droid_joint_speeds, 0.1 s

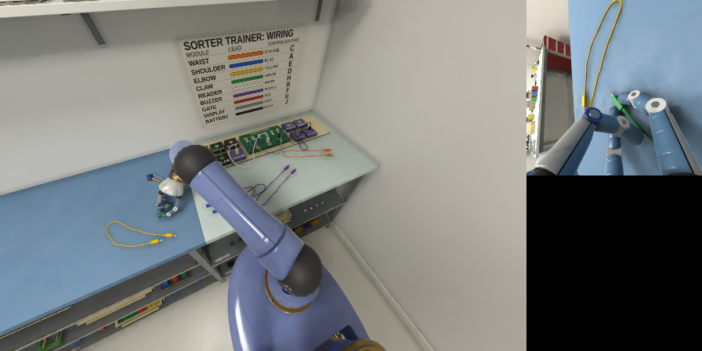R joints -29 55 -19 79 67 82 44, 490 340 19, -40 68 -61, 31 -53 -79, 24, tips 0 28 102, 14 8 146, -13 8 146. Torso joints 454. Base. Camera 9 117 654, 57 -28 -77, -44 -90 0

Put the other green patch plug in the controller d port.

[0.00, 0.02, 0.01, -0.01, 0.00, -0.01, -0.01, 0.84, 0.000, 0.000, 0.000, 0.000, 0.000, 0.000, 0.000, 0.000, 0.000, 0.000, 0.000, 0.000, 0.00]
